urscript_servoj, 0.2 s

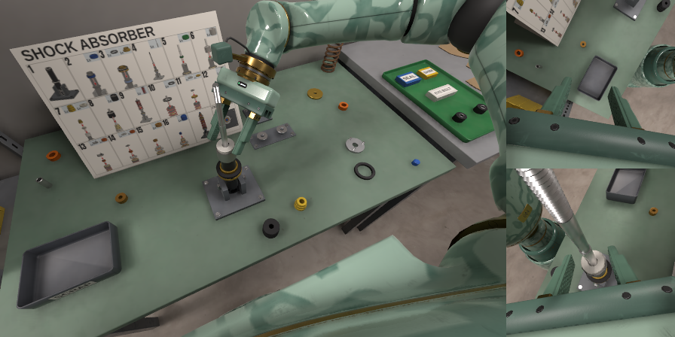R joints 107 43 -105 100 -62 75 -102, 437 -86 217, -38 61 -70, 85 53 0, 52. L joints 139 72 -106 106 -96 109 -72, 454 327 364, 11 -33 -94, -96 -29 -1, 56. Torso joints 263. Camera 163 -27 544, 50 -21 -84, -39 -92 0
servoj([1.8659, 0.7450, -1.8368, 1.7478, -1.0884, 1.3160, -1.7836]) # right
rq_move(135) # right
servoj([2.4242, 1.2537, -1.8512, 1.8456, -1.6725, 1.9027, -1.2522]) # left
rq_move(124) # left
set_torso([0.263])

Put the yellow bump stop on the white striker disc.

servoj([1.8764, 0.7472, -1.8362, 1.7367, -1.0892, 1.3429, -1.7984]) # right
